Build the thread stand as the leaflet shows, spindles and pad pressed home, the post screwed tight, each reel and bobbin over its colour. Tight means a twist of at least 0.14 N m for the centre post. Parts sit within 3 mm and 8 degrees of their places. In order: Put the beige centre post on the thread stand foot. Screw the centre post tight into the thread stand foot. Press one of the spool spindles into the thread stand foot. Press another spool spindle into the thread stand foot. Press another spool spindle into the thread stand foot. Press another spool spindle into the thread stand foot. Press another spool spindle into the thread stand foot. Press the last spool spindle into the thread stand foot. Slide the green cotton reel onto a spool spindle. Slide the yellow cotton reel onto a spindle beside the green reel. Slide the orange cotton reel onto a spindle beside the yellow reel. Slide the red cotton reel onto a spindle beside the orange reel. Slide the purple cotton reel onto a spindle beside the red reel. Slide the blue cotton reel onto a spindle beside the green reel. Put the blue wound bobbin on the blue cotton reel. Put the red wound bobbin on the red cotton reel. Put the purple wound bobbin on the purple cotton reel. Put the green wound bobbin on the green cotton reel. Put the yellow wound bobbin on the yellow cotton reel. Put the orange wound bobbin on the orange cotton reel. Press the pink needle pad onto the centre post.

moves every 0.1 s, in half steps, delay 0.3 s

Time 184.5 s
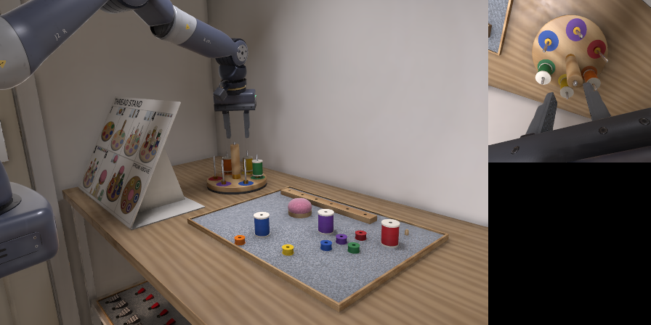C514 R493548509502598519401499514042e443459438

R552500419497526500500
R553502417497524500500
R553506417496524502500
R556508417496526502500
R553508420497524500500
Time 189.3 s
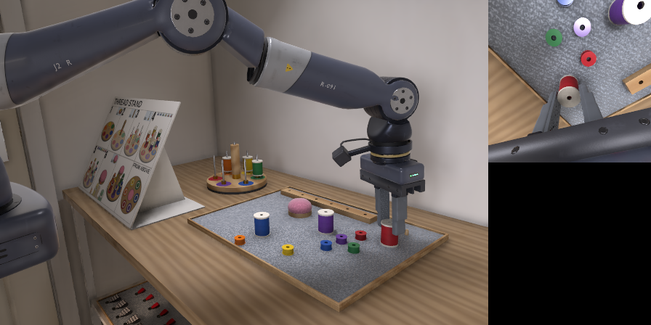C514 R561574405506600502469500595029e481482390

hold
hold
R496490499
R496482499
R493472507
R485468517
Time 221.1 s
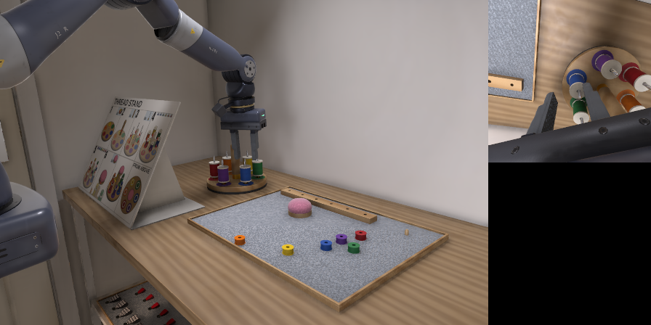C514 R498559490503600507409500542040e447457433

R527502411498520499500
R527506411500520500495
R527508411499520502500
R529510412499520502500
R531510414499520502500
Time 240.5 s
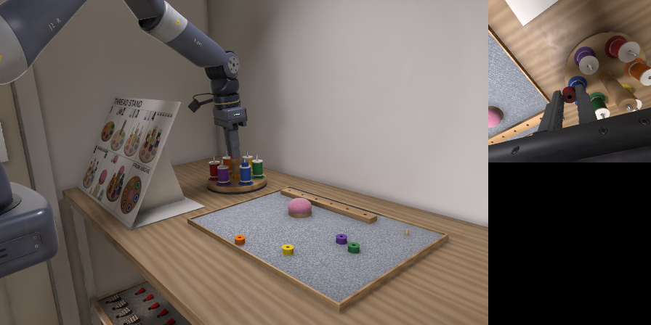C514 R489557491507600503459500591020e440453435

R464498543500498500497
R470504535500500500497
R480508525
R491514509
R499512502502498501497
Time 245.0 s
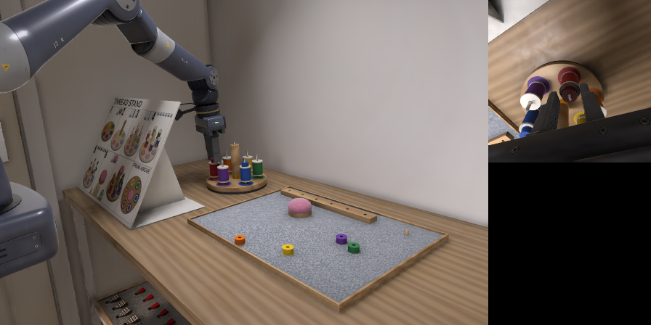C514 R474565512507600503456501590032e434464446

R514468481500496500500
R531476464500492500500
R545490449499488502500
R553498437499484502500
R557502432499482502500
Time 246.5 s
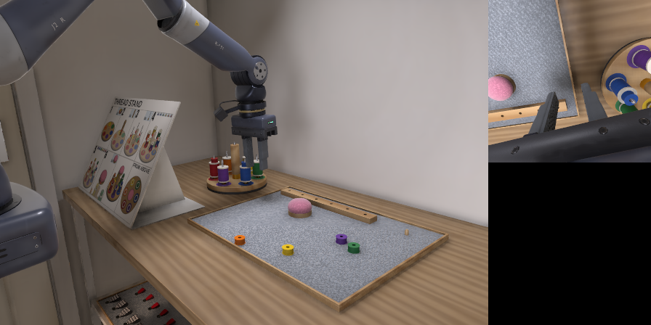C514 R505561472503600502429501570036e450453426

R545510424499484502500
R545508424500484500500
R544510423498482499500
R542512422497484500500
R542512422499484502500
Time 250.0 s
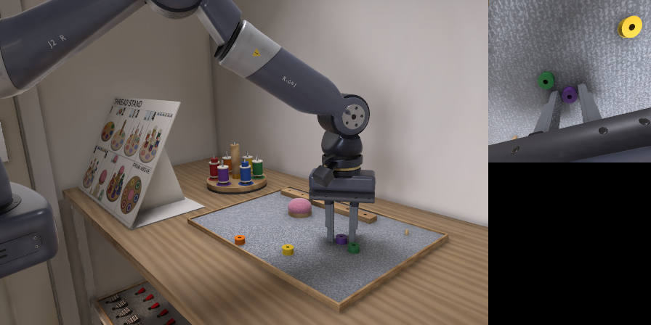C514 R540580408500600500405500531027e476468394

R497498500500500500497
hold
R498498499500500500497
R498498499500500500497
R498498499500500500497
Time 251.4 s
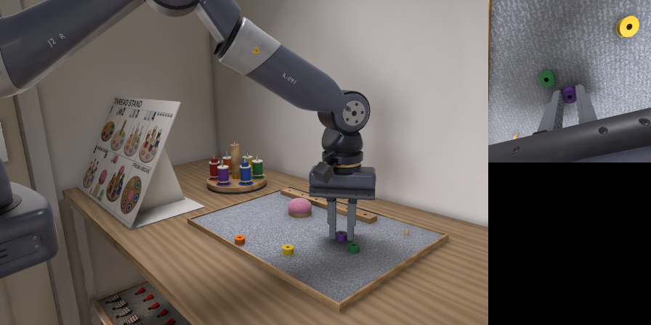C514 R540578409500600500405500531020e475467393

R455472561500506500497
R452472569500506500497
R450476572500506500497
R447476573500508500497
R448478571500508500497
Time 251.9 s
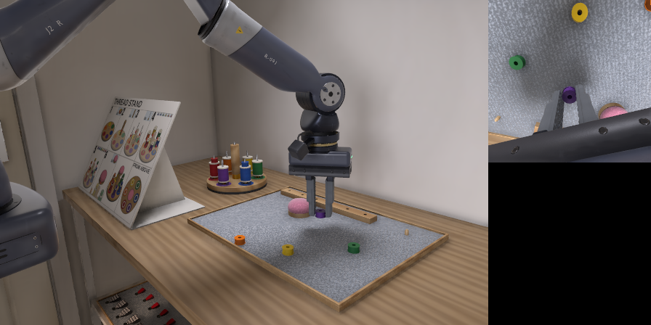C514 R533572419500600500406500534020e470459399

R448478571502506501497
R448480571502506501500
R450480572500506500500
R449480574500506500500
R449480574502506501500
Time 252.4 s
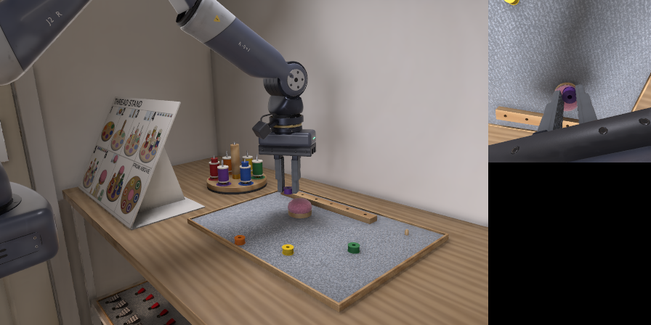C514 R518565441500600500409500541020e461453410

R447482573502508501500
R448482571500508500500
R449482574500506500500
R449484574500506500500
R450484572502506501500
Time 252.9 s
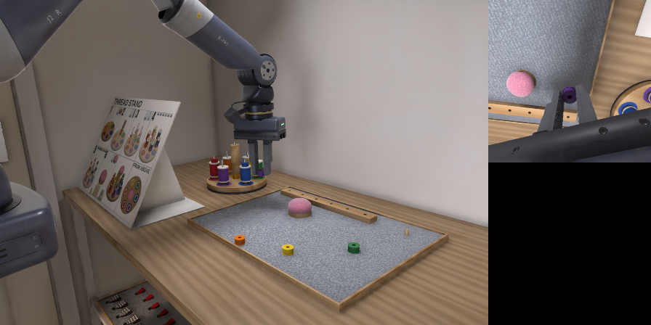C514 R506561460500600500411500546020e453450419

R451484571502506501500
R452486569500506500500
R453492565500506500500
R459494557502506501500
R465496549502506501500
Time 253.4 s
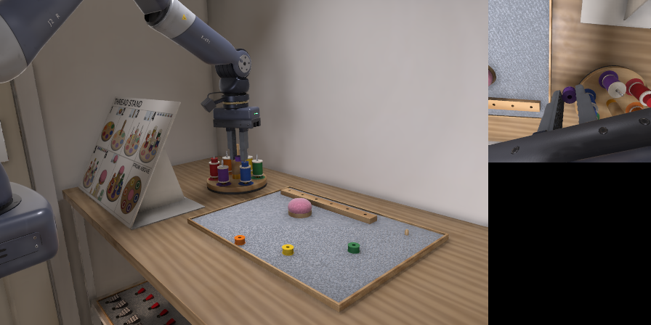C514 R493557480500600500414500551020e445450429

R469500542
R474506533500502500500
R485512517
R496516505
R501510498
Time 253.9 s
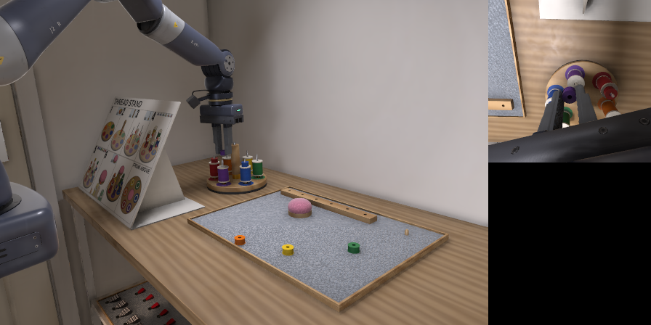C514 R481556496500600500417500555020e439454437

R500502497
R500498497
hold
hold
hold
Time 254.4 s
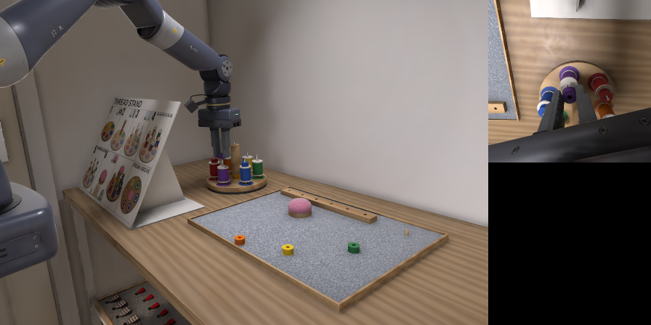C514 R480559498500600500417500556020e439456439

hold
R501498496
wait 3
R498502499
R498504499
R498506499
R501506498
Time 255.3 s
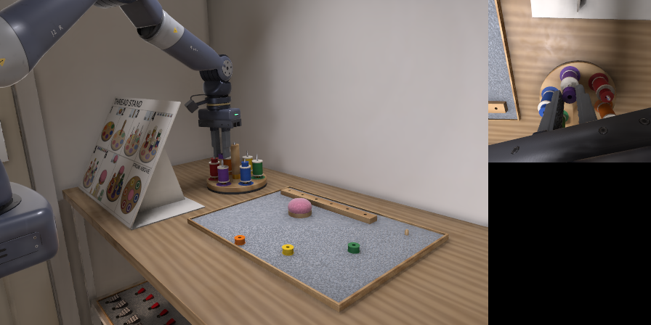C514 R481559498500600500417500556020e439456439

R500508497
R500508497
R500512497
R500514497
R500514497
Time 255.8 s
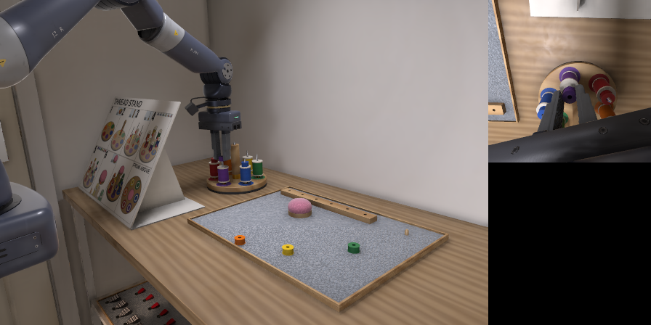C514 R481561498500600500417500556020e439457439

R500512497
hold
hold
hold
R498498499501500498515
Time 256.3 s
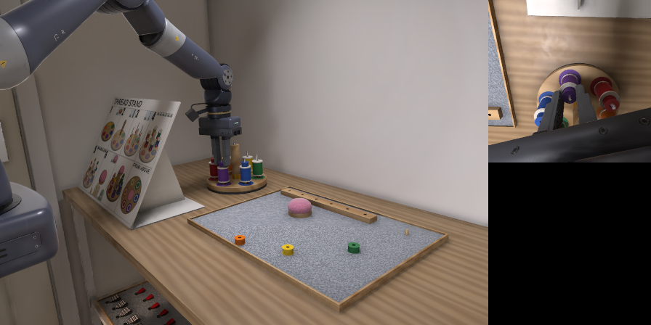C514 R480564498500600500417500556020e440459440

R498498499500500500512
hold
hold
hold
hold
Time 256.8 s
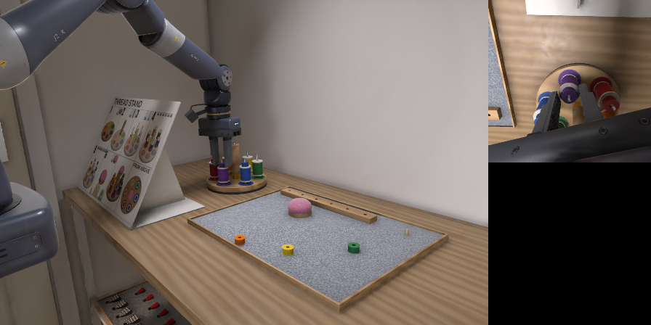C514 R480565498500600500417500556032e440459440

R501488498
R502476497
R505468489501502498500
R512468477501506498500
R526478457501508498500
R536490440501512498500
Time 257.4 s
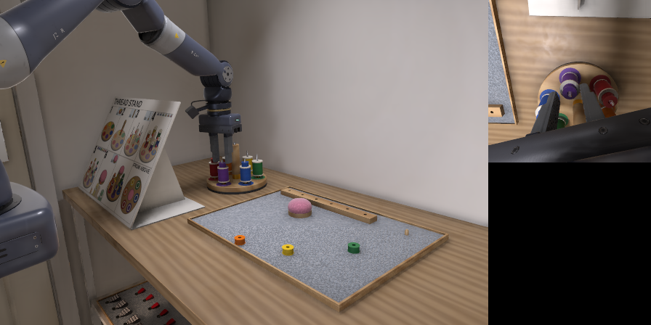C514 R481562498500600500417500556032e439458440

R545498429502514497500
R549502422502516497500
R550504420502516497500
R549506422502516497500
R549504422502516497500
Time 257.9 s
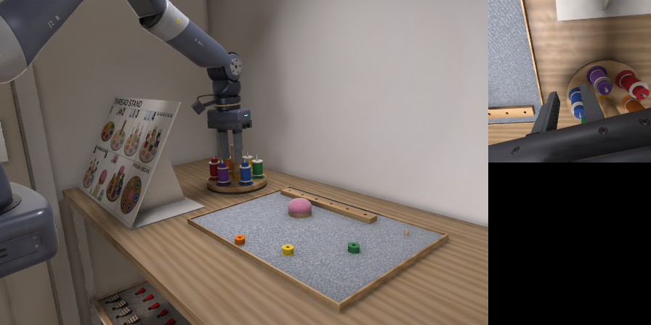C514 R490558484503600501423501564032e442451432

R550506420502516497504
R550508420502516497500
R550508420501516496500
R549508422501516496497
R549510419502516497500
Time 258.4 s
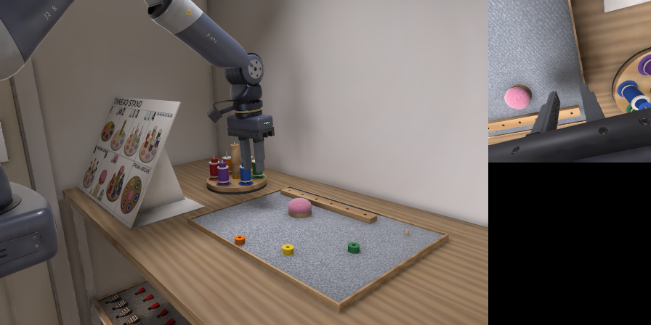C514 R503560463505600503434501575036e449447421

R549510422504514495500
R548510424504514495500
R548510424502516497500
R549512422501516496500
R549514422501516496500
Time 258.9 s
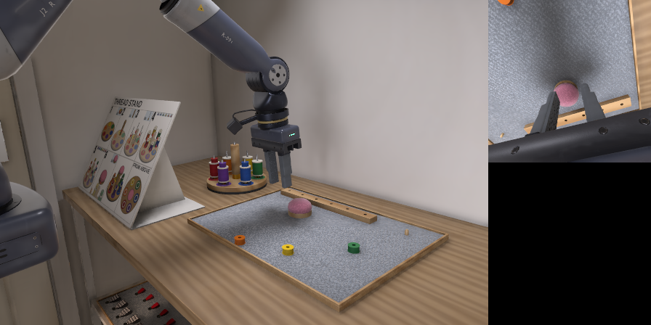C514 R517563441510599505445501584033e456447410

R546514422502516497500
R548514421502516497500
R549516422502516497500
R545518429502514497500
R542518432501514496500
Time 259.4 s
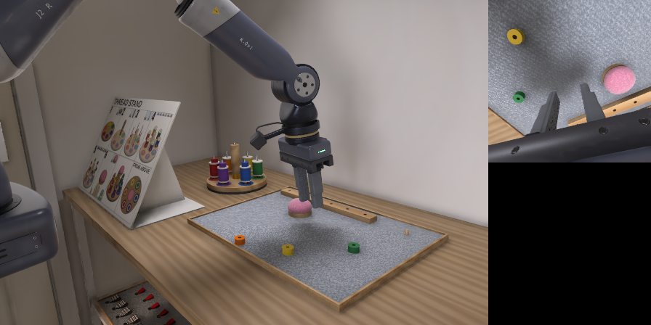C514 R529567423513599505457501590033e464450399

R535518441501512496500
R528520451502510497500
R518528469501506498500
R509532484
R501530496
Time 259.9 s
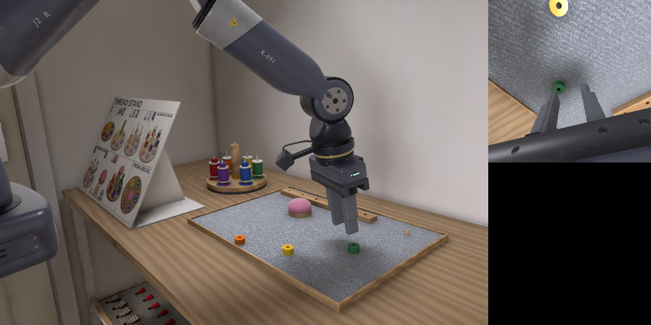C514 R541572403516599505470500595033e470456389

R498522499
R498512499
hold
R498498499500502500500
hold
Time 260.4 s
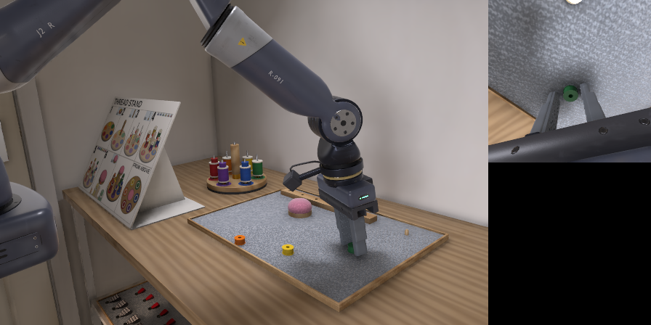C514 R543580399517598505472500596033e474462387

hold
hold
hold
R497498500
R496498502
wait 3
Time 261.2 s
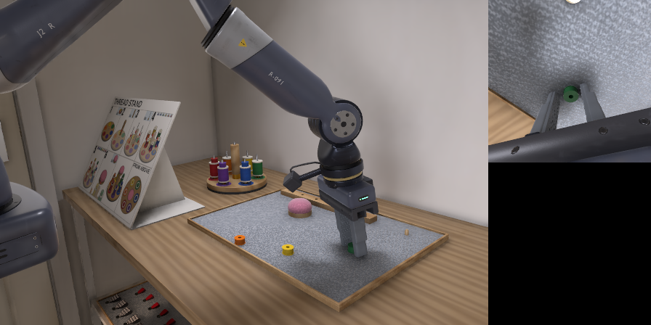C514 R543580399517599505473500596033e474462387

R500498500500500500497
hold
R498500499500500500497
R497500500501500498497
R497498500501500498497
R498498499500500500497
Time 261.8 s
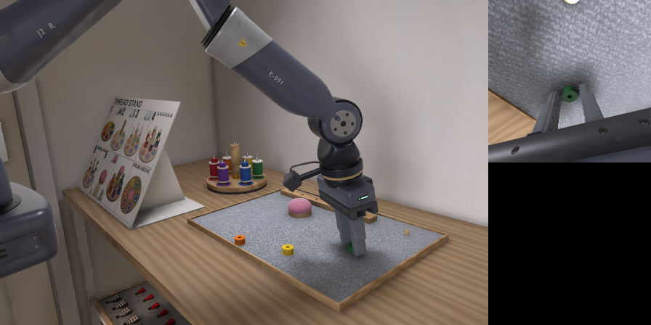C514 R543580400516599505473500596030e474462387

R498498499500500500497
R498498499500500500497
R498498499500500500497
R498498499500500500497
R498498499500500500497
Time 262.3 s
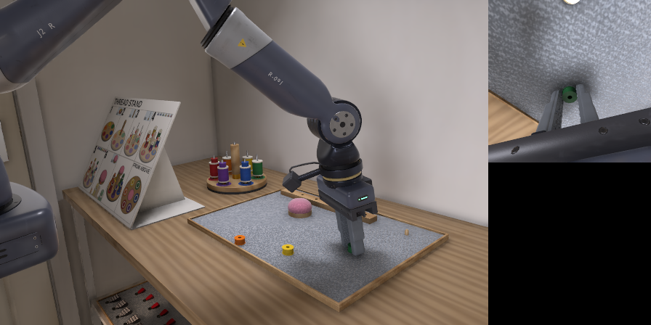C514 R543580400517598505473500596023e474462387

hold
R498498499500500500497
R497498500500500500497
R497498500500500500497
R500498500500500500497
R500500500500500500497
R498500499500500500497
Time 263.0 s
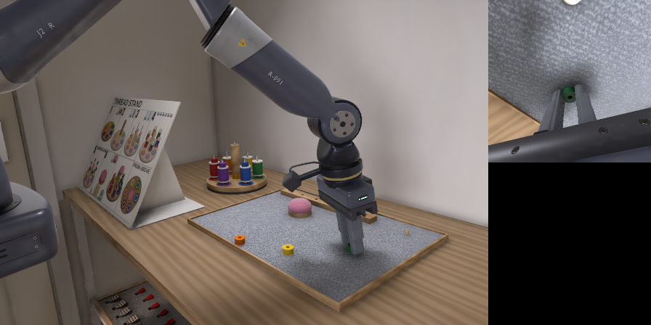C514 R543580400517598505473500596019e474462387

hold
R498498499500500500497
R498492499500500500497
R499482502500500500497
R495474511500500500497
R489472522498498499497
R482472539500498500497
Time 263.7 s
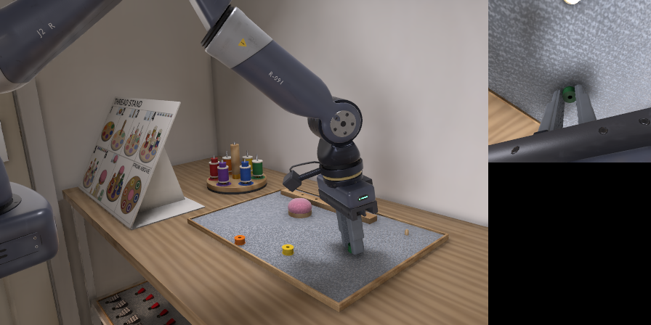C514 R543580400516599505473500596019e474462387

R478474554500498500497
R472474569500498500497
R468476578500496500497
R468476581500496500497
R469478584500498500497
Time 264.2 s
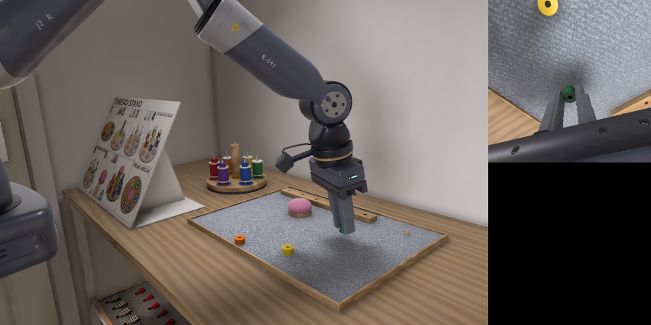C514 R540573408517598505472500596019e470457392

R469478584500498500497
R470480582500496500497
R470482582503496500497
R470482582503498500497
R469480584500498500500
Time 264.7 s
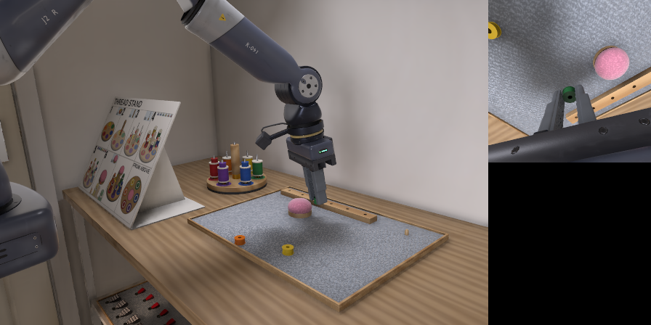C514 R533567428517598505469501595019e464453403

R468480585500496500500
R467482583
R467482583502496501497
R468482581
R469484584500496500497
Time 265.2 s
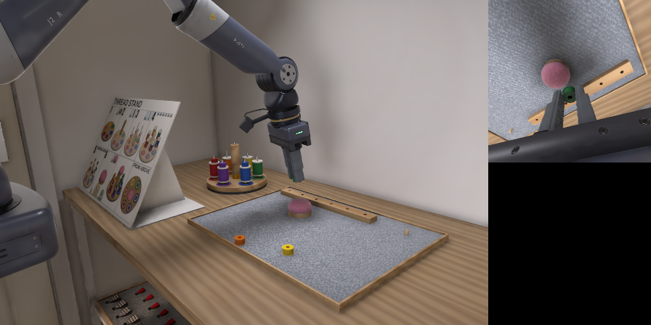C514 R525563451517598505467501594019e458452415

R470486582
R469488584500496500500
R467488583
R468488581501498498497
R471490578503496500500
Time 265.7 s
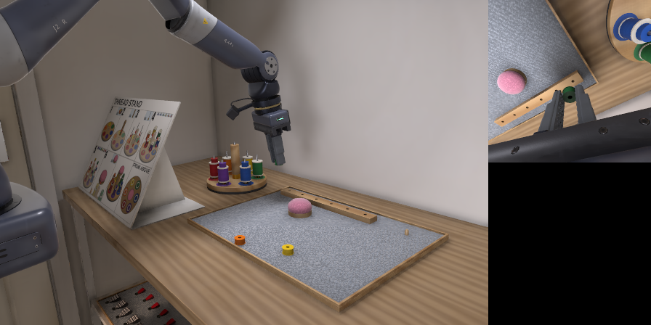C514 R517558474516599506464501593019e453455425

R473490572
R474494563500498500497
R476496557500498500497
R481500546
R486506537500498500500
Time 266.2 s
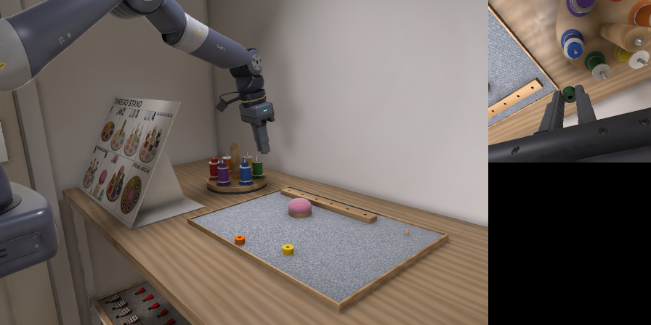C514 R509556498516598507461500592019e448463436

R490512520500498500497
R498516506503500500497
R501510498503500500497
R500502497500500500497
R498498499500500500497
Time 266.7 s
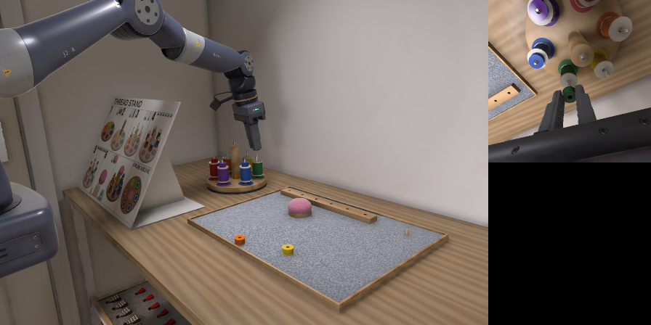C514 R504557510516599506459501591019e446472442

hold
R500498497
R501500496500500500497
R502504497500500500497
R501506498500500500497
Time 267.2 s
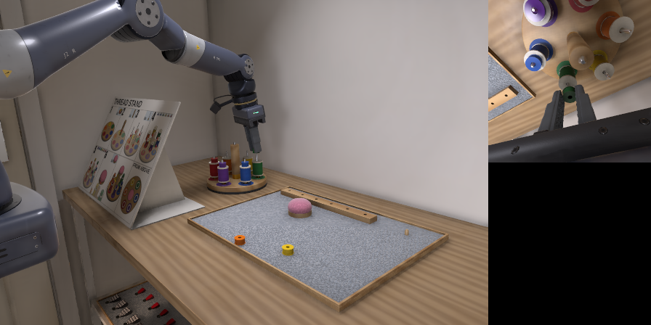C514 R504558510516598507460500591019e446472442

R500506497500500500497
R500506497500500500497
R500508497500500500497
R498512499500500500497
R498514499500500500497
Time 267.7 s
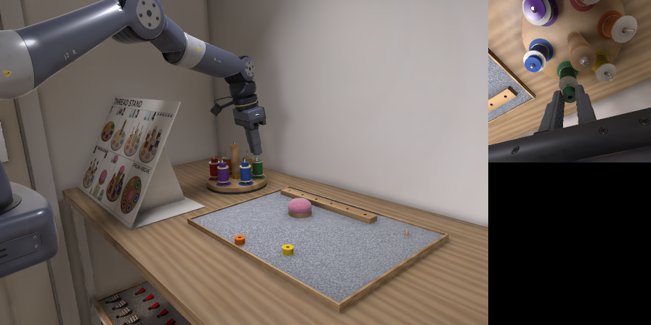C514 R504560510516598507460500591019e446473443

R498514499
R500512497500500500497
R500506497500500500497
hold
hold
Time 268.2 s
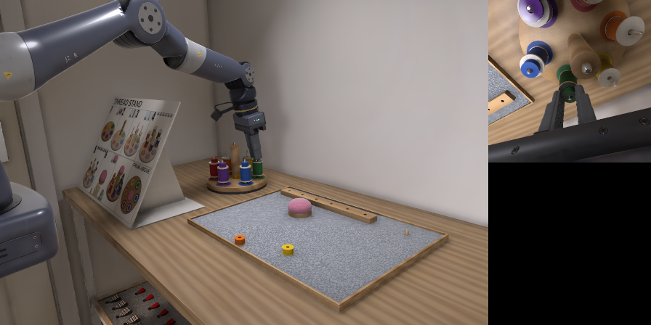C514 R504564510516598507460500591019e447475443

hold
R500498497500500500497
R500498497500500500497
R501498496501500498497
R501498496501500498497
R500498497500500500497
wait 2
R500498497502500501515
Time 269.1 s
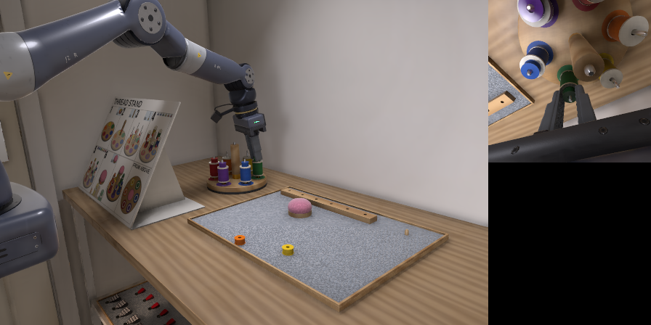C514 R504564509517598507460500591019e447475443

R500498497502500501513
R500498497500500500500
hold
hold
hold
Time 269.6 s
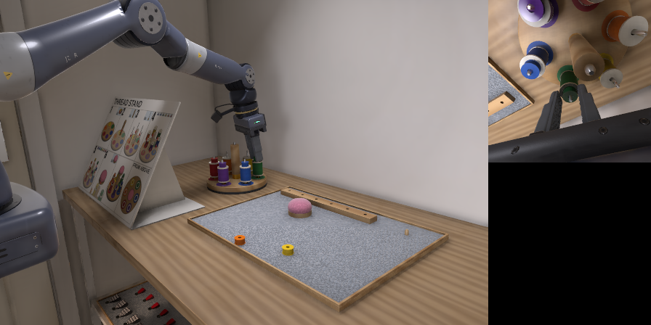C514 R504564509516598507460500591031e447475443

R500488497
R501476496
R502466487
R503466472
R505476449501502498500
R506490428
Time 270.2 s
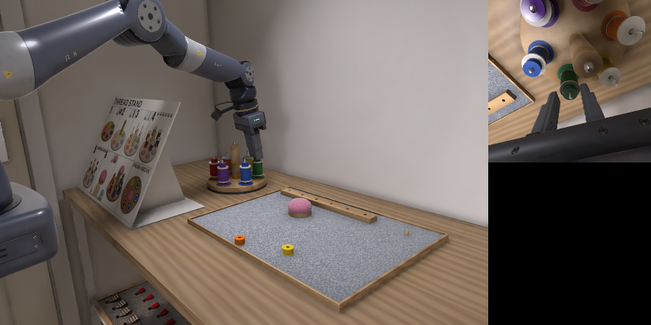C514 R505562509516598507459500591032e446474443

R508500414501502498500
R508502407501502498500
R509504405500502497500
R509506405500504497504
R509508405500504497500
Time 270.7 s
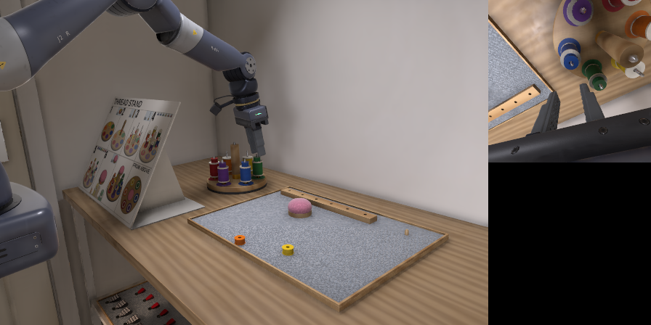C514 R506558497517598507460500592032e447459435

R508508404501502498500
R507510401501502498500
R508510404500502497500
R508512404500504497500
R509512405
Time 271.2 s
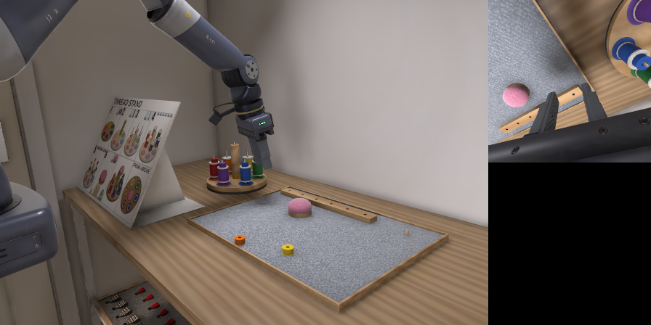C514 R508560469520598508463500593036e448447422

R509512405501502498503
R509512405501502496500
R507512406501504496497
R507514406
R508516404501502498497
